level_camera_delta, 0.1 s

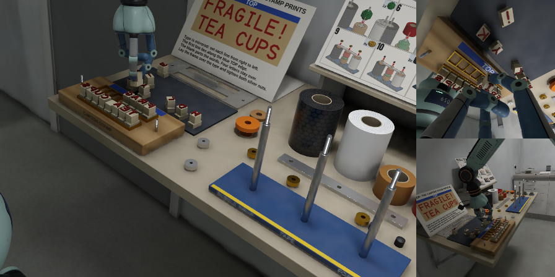R -115 493 978, 4 98 -20, 91 -12 -39, 26, tips 0 28 102, 15 8 147, -16 8 147. Base. Camera 589, 6 56 83, 99 -11 0

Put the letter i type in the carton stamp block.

R475499485496527493485t500500500i490498496m510499496
